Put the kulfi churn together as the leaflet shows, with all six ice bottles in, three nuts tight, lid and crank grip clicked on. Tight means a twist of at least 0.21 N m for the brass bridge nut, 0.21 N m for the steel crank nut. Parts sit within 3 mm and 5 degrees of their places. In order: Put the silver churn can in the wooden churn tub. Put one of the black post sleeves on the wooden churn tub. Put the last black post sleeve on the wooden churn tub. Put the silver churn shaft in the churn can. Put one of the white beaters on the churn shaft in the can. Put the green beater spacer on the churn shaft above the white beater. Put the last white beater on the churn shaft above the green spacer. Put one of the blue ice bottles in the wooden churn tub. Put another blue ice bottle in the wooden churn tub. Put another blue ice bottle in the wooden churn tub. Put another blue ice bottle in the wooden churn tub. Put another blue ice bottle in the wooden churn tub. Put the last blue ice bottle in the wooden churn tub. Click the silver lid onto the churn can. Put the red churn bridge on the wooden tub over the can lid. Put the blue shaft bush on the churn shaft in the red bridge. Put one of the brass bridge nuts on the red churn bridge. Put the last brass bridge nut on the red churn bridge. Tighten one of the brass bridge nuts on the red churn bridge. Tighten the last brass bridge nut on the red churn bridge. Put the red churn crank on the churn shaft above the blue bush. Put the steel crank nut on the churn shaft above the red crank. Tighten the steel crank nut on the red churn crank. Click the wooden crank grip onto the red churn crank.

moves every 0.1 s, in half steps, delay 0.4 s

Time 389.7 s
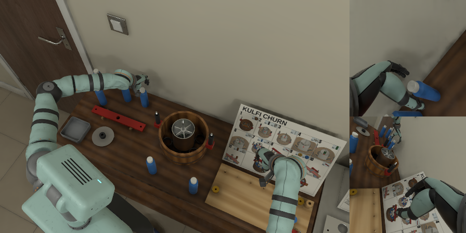C560 R566766355499600499471500596020t513516605i513562605m506537562e549740267 L447805466497600502449500414065t513500605i518423605m504421605e370737416

Lt500494500i500505500m499500500
Lt500497500m500505500
Lt500496500i500505500m500505500
Lt500496500i500505500m500505500
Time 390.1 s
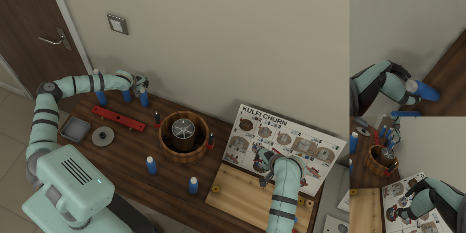C560 R566766355499600499471500596020t513516605i513562605m506537562e549740267 L447805466497600502449500414044t513490605i518433605m504433605e370738416

Lt500496500i500505500m500505500
Lt500496500i500505500m500505500
Lt500495500i500505500m500505500
Lt500495500i500505500m500505500
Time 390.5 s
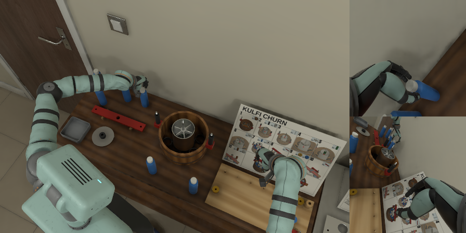C560 R566766355499600499471500596020t513516605i513562605m506537562e549740267 L447805466497600502449500414036t513486605i518438605m503436605e370738416

Lt500495500i500506500m500505500
Lt500499500i500501500m500505500
Lm500505500
Lt500498499i500502499m500501500
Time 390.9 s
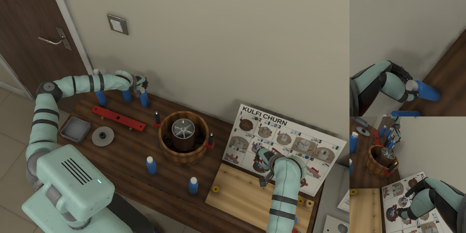C560 R566766355499600499471500596020t513516605i513562605m506537562e549740267 L447805466497600502449500414025t513481605i518444606m503442605e370738416

Lt501490498i500508498m500501499
Lt501484496i499511497m500503498
hold
hold
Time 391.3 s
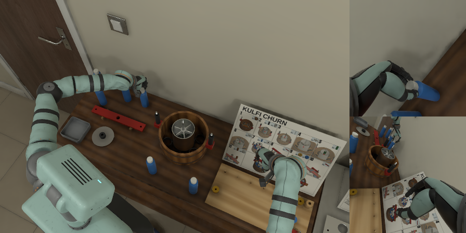C560 R566766355499600499471500596020t513516605i513562605m506537562e549740267 L447805466497600502449500414021t513480605i518446606m503447606e370738416

hold
Lm501504498
hold
Lt502485496i500511497
hold
Li499511496
L499488498t502484495
L499470498t502483495i499512496
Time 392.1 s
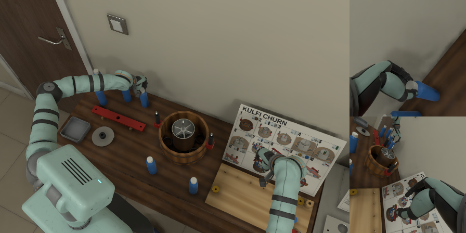C560 R566766355499600499471500596020t513516605i513562605m506537562e549740267 L447805466497600502449500414018t512478605i518447606m504447605e370738416

L501448496m500505498
L507426489
L519414480500502500500t502482494i499513495
L535416469
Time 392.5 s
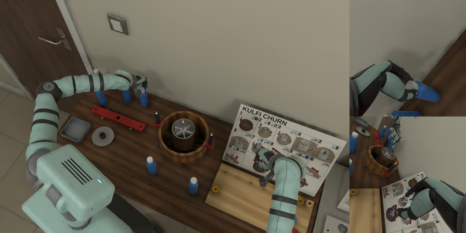C560 R566766355499600499471500596020t513516605i513562605m506537562e549740267 L447804466497600502449500414018t513478605i518447606m504447605e370737416

L551424460
L562438450498502501500e548470500
L569450444e558472500
L572456441500502500500
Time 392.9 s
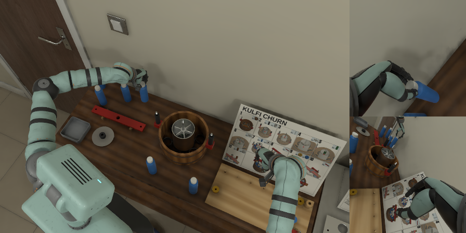C560 R566766355499600499471500596020t513516605i513562605m506537562e549740267 L451788463497600502449500414018t513477604i518448606m504447605e369731415

L574458439
L574458439
L573460437500502500500
L573462437
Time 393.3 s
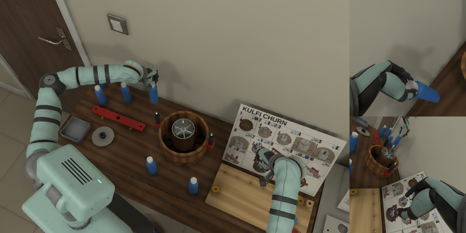C560 R566766355499600499471500596020t513516605i513562605m506537562e549740267 L465776452497600501448499415017t513477604i518448606m503447605e378724415

L575464436
L576466440499502498500
L576468440
L575468436
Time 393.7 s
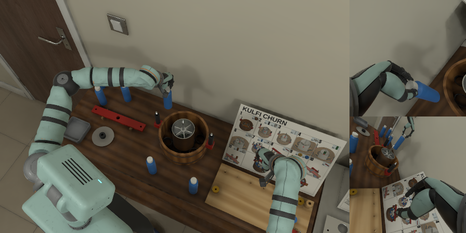C560 R566766355499600499471500596020t513516605i513562605m506537562e549740267 L484767437496600501447499415017t513477604i518448606m503447605e397719412

L575474436502502499500
L573492437
L558510448501502498500
L533522470
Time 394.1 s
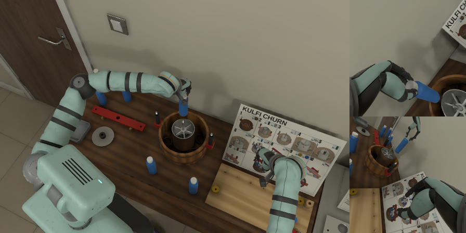C560 R566766355499600499471500596020t513516605i513562605m506537562e549740267 L502760423497600501446499416017t513477604i518448606m503447605e414715405

L511524488
L499512496
hold
Lt503482495m500506498
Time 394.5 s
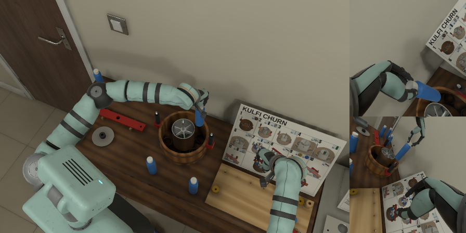C560 R566766355499600500471500596020t513516605i513562605m506537562e549740267 L515761413497600502445499416017t513477604i518448605m503447605e425716398

hold
L499504498e505498494
L502518499e509510495
L500530500e508522500
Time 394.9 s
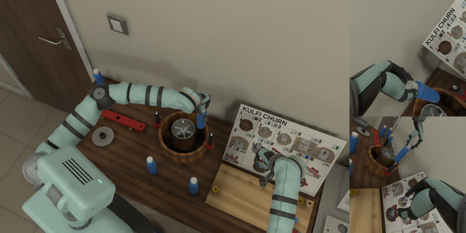C560 R566766355499600499471500596020t513516605i513562605m506537562e549740267 L516764412497600502445500417017t513477604i518448605m503447605e427718397

L498544501e509528502
L498554501e509532502
L498564501
L498570499
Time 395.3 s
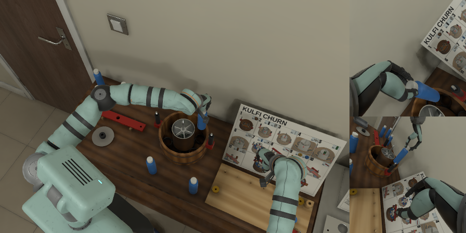C560 R566766355499600500471500596020t513516605i513562605m506537562e549740267 L517767412497600502445500417017t513477604i518448605m503447605e428718397

L496568499
L496558499
L497544497
L496528495
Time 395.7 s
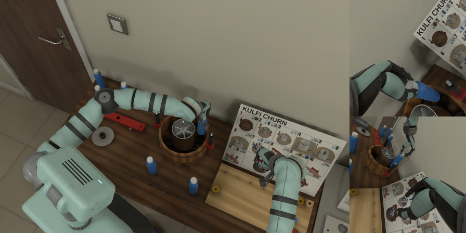C560 R566766355499600500471500596020t513516605i513562605m506537562e549740267 L517781412497600502445500417017t513477605i518448605m503447605e429725398

L495512497500500500500
hold
hold
hold
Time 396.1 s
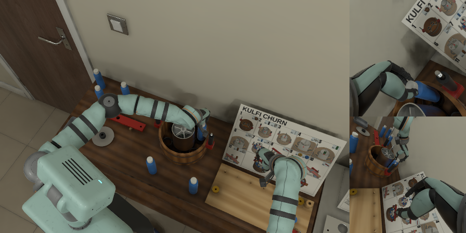C560 R566766355499600500471500596020t513516605i513562605m506537562e549740267 L517794412497600502445500417017t514477605i518448605m503447605e430733398

hold
L496494499
hold
L496494499
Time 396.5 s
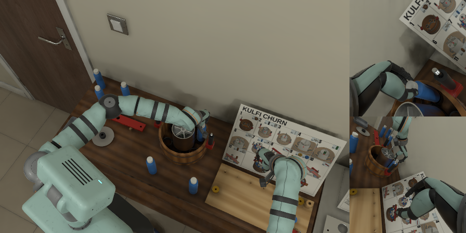C560 R566766355499600500471500596020t513516605i513562605m506537562e549740267 L517795412497600502445500417017t514477605i518448605m503447605e430734398

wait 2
Lt501482495
L496500499
L496504499
L496506499
L496504499
